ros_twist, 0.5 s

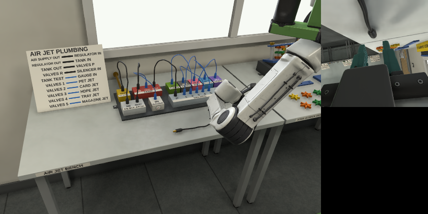R 476 -275 49, -55 -56 -62, 71 -70 0, 32. Base. Camera 419 825 755, 37 -73 -57, -88 -47 2

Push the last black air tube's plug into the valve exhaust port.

twist: {linear: {x: -0.003, y: -0.003, z: -0.011}, angular: {x: 0.00, y: 0.02, z: 0.01}}
gripper: {position: 0.032}
cmd_vel: {linear: {x: 0.000, y: 0.000}, angular: {z: 0.000}}
